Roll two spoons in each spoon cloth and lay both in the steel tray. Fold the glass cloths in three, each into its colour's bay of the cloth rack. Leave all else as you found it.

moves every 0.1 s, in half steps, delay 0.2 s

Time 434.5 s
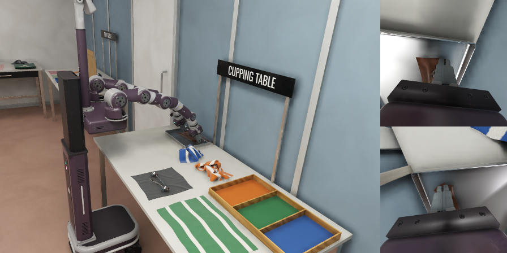C521 R527720737533592520422539452003e460631689 L498720784534592520579461548003e421636749

hold
hold
hold
hold
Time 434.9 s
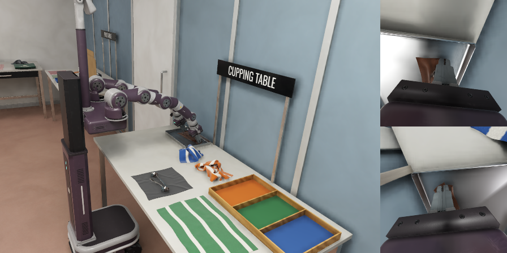C521 R527720737533592520422539452003e460631689 L498720784534592520579461548003e421636749

hold
hold
hold
hold
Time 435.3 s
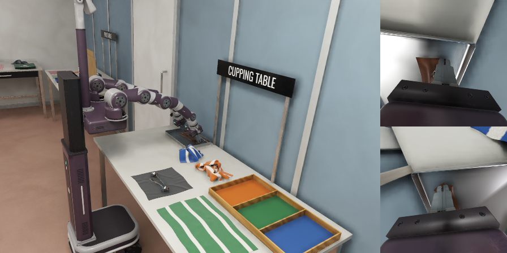C521 R527720737533592520422539452003e460631689 L498720784534592520579461548003e421636749

hold
hold
hold
hold
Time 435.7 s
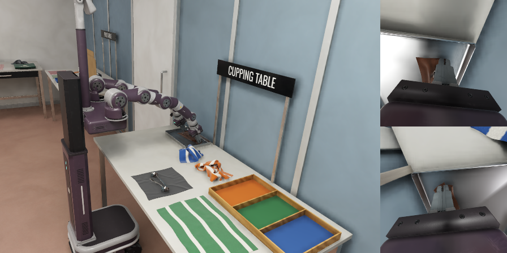C521 R527720737533592520422539452003e460631689 L498720784534592520579461548003e421636749

hold
hold
hold
hold
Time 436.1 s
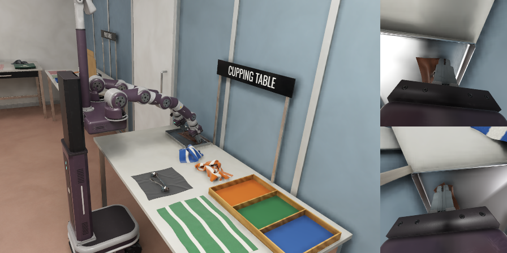C521 R527720737533592520422539452003e460631689 L498720784534592520579461548003e421636749

hold
hold
hold
hold
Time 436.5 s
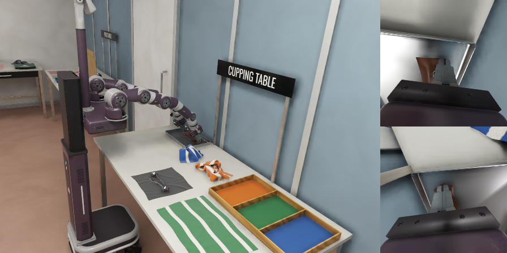C521 R527720737533592520422539452003e460631689 L498720784534592520579461548003e421636749

hold
L494502498500500500515
L494502498500500500509
hold
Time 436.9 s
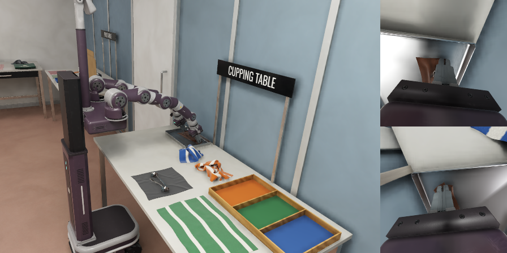C521 R527720737533592520422539452003e460631689 L498720784534592520579461548006e421636749

hold
L495498497500500500503
L493496495
L493492495500500500503
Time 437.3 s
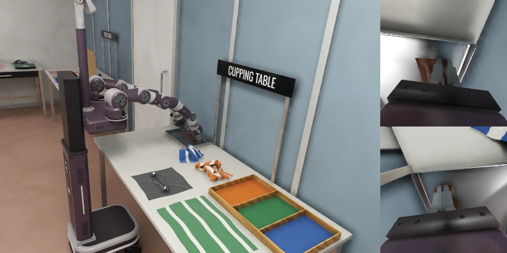C521 R527720737533592520422539452003e460631689 L498720784534592520579461548013e421636749

L491486496
L487480494
L485470490
L483468486498498503500
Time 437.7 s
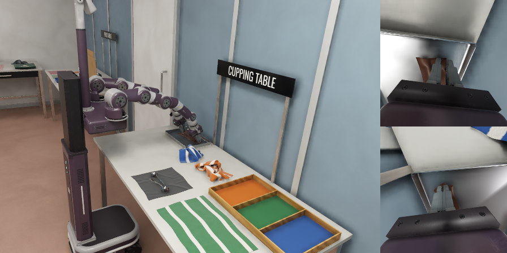C521 R527720737533592520422539452003e460631689 L497718783534592520579461548016e422629750

L480476483492494511500
L477486481487492518503
L477494481485490521500
L478500479485490518500
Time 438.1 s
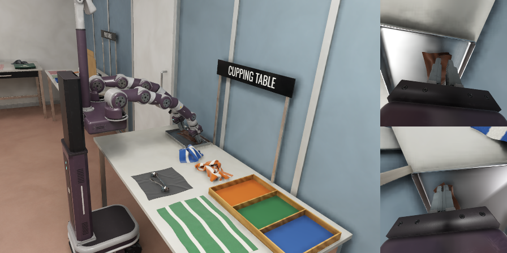C521 R527720737533592520422539452003e460631689 L493713780526595516579469553019e423621749

L481508482488490514500
L485512487491490509500
L490512490495492504500
L492508494498496503500
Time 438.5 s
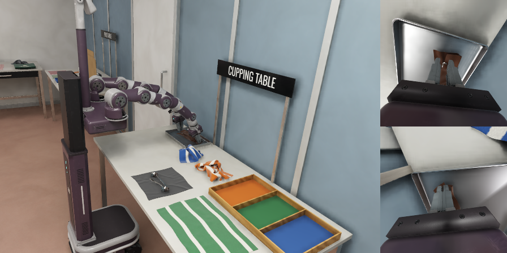C521 R527720737533592520422539452003e460631689 L490715776515598509577483561019e422629749

L493504495499498502500
hold
L494498498
hold
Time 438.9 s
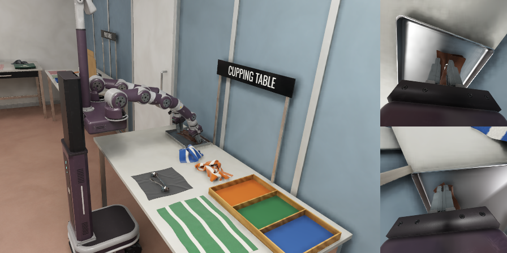C521 R527720737533592520422539452003e460631689 L490716776513599508576485563019e422632748

R497498498 L494496498
R493498495 L491496496 B503500500
R486498492 L486496492 B506500500
R483498490 L483498490 B508500500
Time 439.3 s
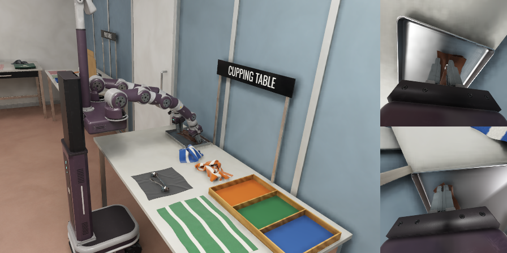C521 R527720737534592521422539452003e461630689 L489716776514599508576484563019e423630749

R479498488 L479498488 B510500500
R476498485 L476496485 B513500500
R474498484 L474496484 B514500500
R476498485 L473498486 B514500500
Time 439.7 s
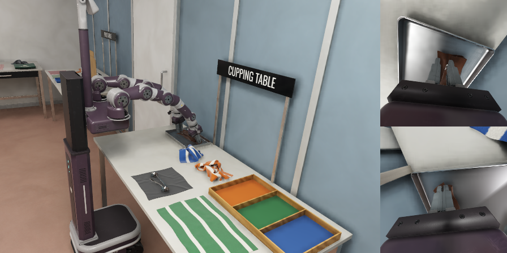C521 R526720737534592521422540452003e464624691 L489716776514599508576484563019e427620751

R476496485 L475498487 B513499500
R478496487 L478496487 B511499500
R481498489 L482496487 B509500500
R486498492 L486496492 B507500500
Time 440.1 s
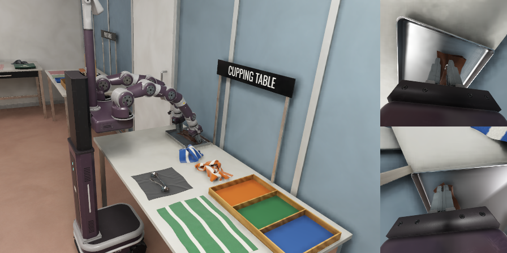C521 R527720737533592521422539452003e468618694 L489716776514599508576484563019e432613753

R491496496 L491498496 B504500500
hold
hold
hold
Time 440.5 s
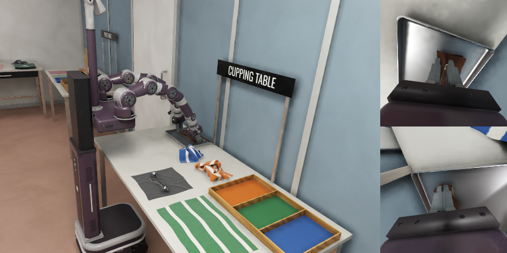C521 R527720737533592520421539452003e469616695 L490716776514599508576485563019e433612754

hold
hold
hold
hold
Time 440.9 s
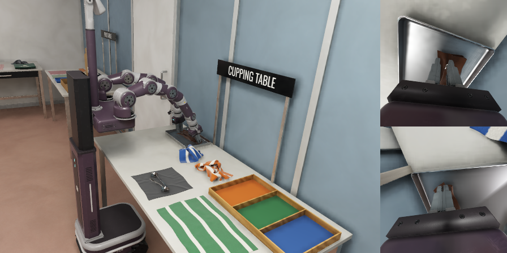C521 R526720737533592520422539452003e469617695 L489716776513599508576485563019e433612754

hold
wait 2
L496504499497496505500
L494512501492490511503
L495514504490488515500
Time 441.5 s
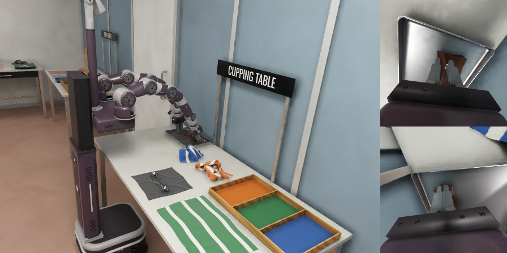C521 R526720737533592520422539452003e469617695 L489717775512599507576487564019e433613754

L494516501492490514496
L496516499495492511500
L496514499495494507500
L496510499
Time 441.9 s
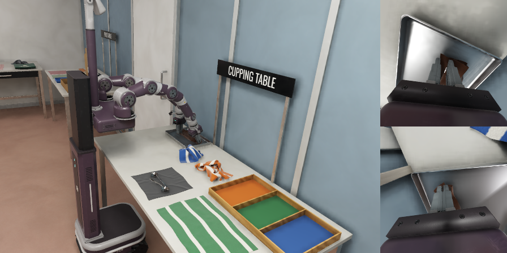C521 R526720737533592520422539452003e469617695 L489721776500600501571499571018e433625755

L496508499
L496504499
L496504499500500500493
L497504500
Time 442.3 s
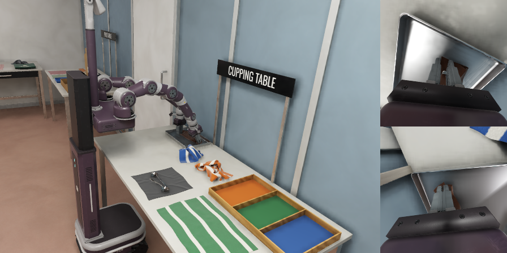C521 R526720737533592520422539452003e469617695 L489722776500600500570500571018e433628755

L499504502500500500491
L499504502
L499504502500500500497
L499504502
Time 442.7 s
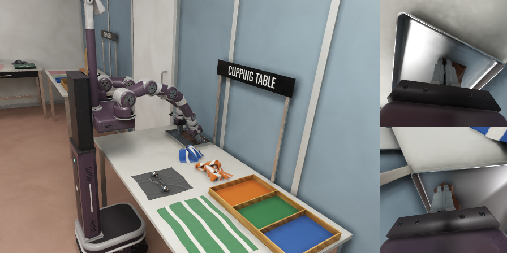C521 R526720737533592520422539452003e469617695 L489722777500600500570499571008e433629755

L498504503
hold
hold
hold
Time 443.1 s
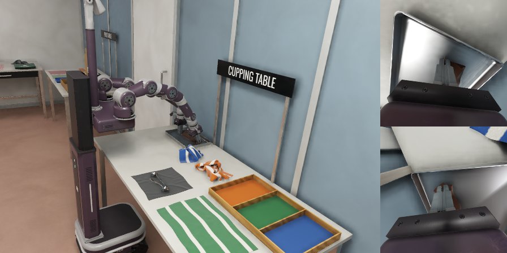C521 R526720737533592520422539452003e469617695 L490722777501600500570499571002e433631755

hold
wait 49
L496498499500502500500
L496492499
L499486502501504498500
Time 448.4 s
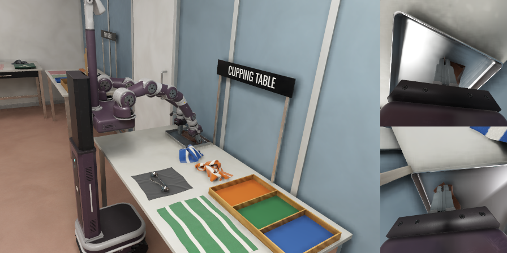C521 R526720737533592520422539452003e469617695 L490722777501600500571499571002e433631755

L502478501502504497500
L505476503503506495500
L508480506505508493500
L513484506505508493500
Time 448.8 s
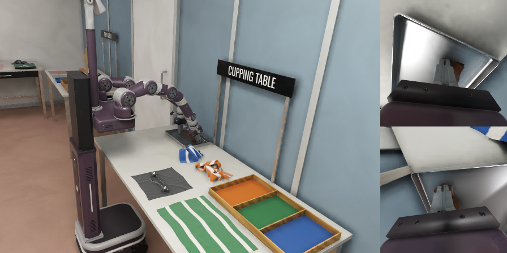C521 R526720737533592520422539452003e469617695 L491719778502600502572497569002e433626756

L514486508503510495500
L519492508505510493500
L519498508505510493500
L514500508505508493500
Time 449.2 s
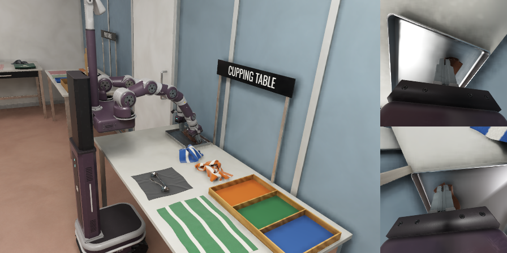C521 R526720737533592520422539452003e469617695 L494716780507600504577492563002e433625755

L510502507503506495500
L507502505502506497500
L503500502502504497500
L502498501
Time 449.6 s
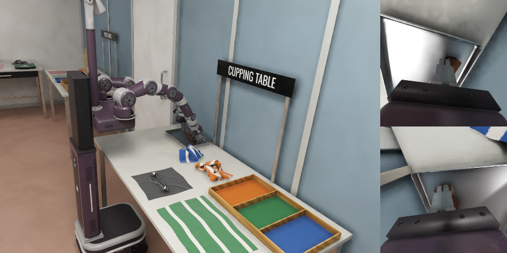C521 R526720737533592520422539452003e469617695 L498717782511599507580488559002e433630755

hold
hold
hold
hold
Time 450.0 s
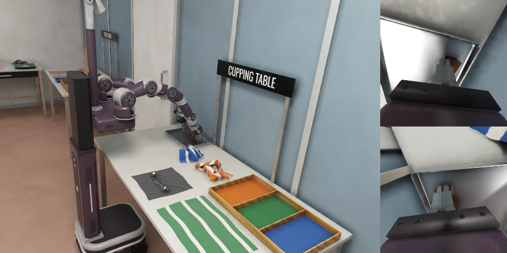C521 R526720737533592520422539452003e469617695 L499717782512599507581486558002e433631755

hold
L494498498
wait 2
L497496498
hold
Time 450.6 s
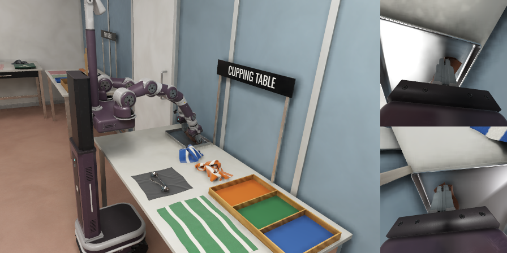C521 R526720737533592520422539452003e469617695 L499717782512599507581486558002e433631755

hold
L500498500
R498498499500500500514 L502500501500500500508
R498498499500500500507
L496500499
hold
